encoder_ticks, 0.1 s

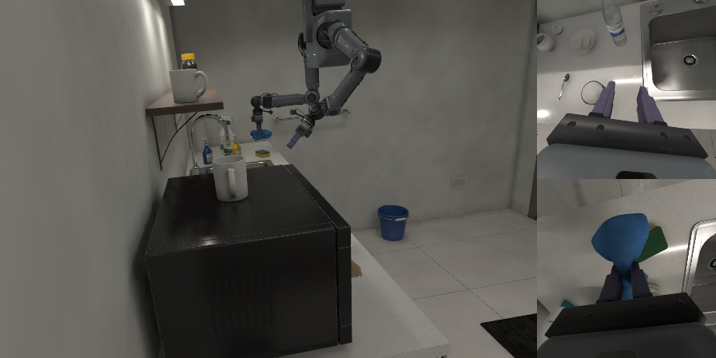R joints -7 -2 19 101 5 -94 -24, 369 -371 1059, 0 0 -100, -1 100 0, 20. L joints -22 71 -52 123 43 -42 -148, 315 376 1120, 70 15 -70, -11 -94 -31, 40. Torso joints 771. Base. Camera 666 2095 1509, -13 -95 -30, -98 16 -8
1971,2029,2261,3197,2105,978,1773,20,1801,2861,1460,3446,2539,1571,365,40,771,0,0,2048

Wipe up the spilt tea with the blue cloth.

1938,2036,2163,3243,2127,962,1850,12,1801,2861,1460,3445,2539,1572,365,40,771,0,0,2048
